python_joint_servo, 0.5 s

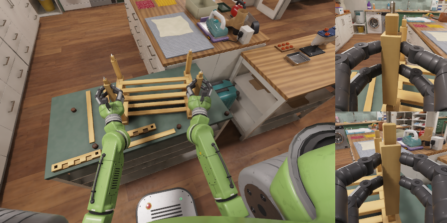R joints -7 -57 62 93 103 30 -29, 539 -241 304, 96 -28 -1, -28 -96 0, 18, tips 18 -17 145, 18 17 145, -18 17 145, -18 -18 146. L joints -16 -47 61 88 107 30 -35, 576 157 305, 99 12 0, 12 -99 -1, 18, tips 18 17 146, 18 -17 145, -18 -17 145, -18 17 146. Torso joints 767. Base. Camera 100 -13 800, 54 -10 -84, -19 -98 0
right.servo_j([-0.128, -0.986, 1.084, 1.628, 1.795, 0.516, -0.514])
right.gripper.move(0.018)
right.move_thumb(0.018, -0.017, 0.145)
right.move_index(0.018, 0.017, 0.145)
right.move_middle(-0.018, 0.017, 0.145)
right.move_ring(-0.018, -0.018, 0.146)
left.servo_j([-0.282, -0.825, 1.056, 1.533, 1.868, 0.518, -0.605])
left.gripper.move(0.018)
left.move_thumb(0.018, 0.017, 0.146)
left.move_index(0.018, -0.017, 0.145)
left.move_middle(-0.018, -0.017, 0.145)
left.move_ring(-0.018, 0.017, 0.146)
torso.move(0.767)
base.move(0.000, 0.000, 0.000)

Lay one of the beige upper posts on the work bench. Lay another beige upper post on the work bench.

right.servo_j([-0.419, -1.162, 1.121, 1.970, 1.804, 1.193, -0.965])
right.gripper.move(0.003)
right.move_thumb(0.018, 0.004, 0.135)
right.move_index(0.018, -0.013, 0.130)
right.move_middle(-0.018, -0.012, 0.131)
right.move_ring(-0.018, 0.015, 0.128)
left.servo_j([-0.227, -0.824, 1.309, 1.380, 2.220, 0.786, -1.162])
left.gripper.move(0.003)
left.move_thumb(0.018, -0.005, 0.135)
left.move_index(0.018, 0.013, 0.129)
left.move_middle(-0.018, 0.016, 0.128)
left.move_ring(-0.018, -0.015, 0.128)
